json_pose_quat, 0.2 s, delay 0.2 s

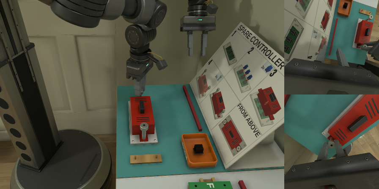R 477 -31 868, 0 0 -100, -14 -99 0, 23. L 643 95 982, 16 -40 -90, -93 -38 0, 33. Base. Camera 683 -672 1354, -24 76 -60, 95 31 2
{"right": {"position": [0.477, -0.031, 0.868], "rotation": [0.000, 0.997, -0.071, 0.000], "gripper": 0.023}, "left": {"position": [0.643, 0.095, 0.982], "rotation": [0.125, 0.810, -0.543, 0.185], "gripper": 0.033}, "base": [0.000, 0.000, 0.000]}

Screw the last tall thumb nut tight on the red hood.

{"right": {"rotation": [0.000, 0.863, -0.505, 0.000], "gripper": 0.000}, "left": {"position": [0.643, 0.095, 0.983]}}
